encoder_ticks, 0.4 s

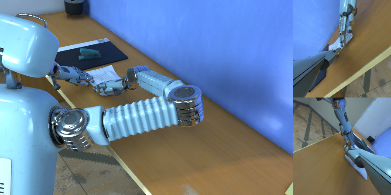R joints -52 109 70 125 107 -37 -11, 500 -209 -1, -10 -11 -99, 66 74 -15, 54, tips 57 140 60, 29 204 87, 5 218 92, -20 206 88, -44 175 76. L joints 94 51 -58 132 49 -94 53, 549 -1 -2, 4 33 -94, -82 54 16, 54, tips 57 -140 60, 29 -204 87, 4 -218 91, -20 -207 87, -45 -176 76. Torso joints 126. Camera -466 -413 750, 81 5 -58, 13 -99 9
1455,3292,2845,3469,3269,1630,1925,54,57,140,60,29,204,87,5,218,92,-20,206,88,-44,175,76,3113,2627,1389,3545,2603,982,2646,54,57,-140,60,29,-204,87,4,-218,91,-20,-207,87,-45,-176,76,126

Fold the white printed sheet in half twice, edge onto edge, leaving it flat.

1454,3303,2841,3444,3301,1624,1883,53,57,141,60,29,204,87,3,216,95,-20,206,88,-45,176,77,3124,2607,1382,3533,2607,954,2666,53,57,-140,60,29,-202,89,4,-217,92,-20,-206,88,-45,-176,76,126
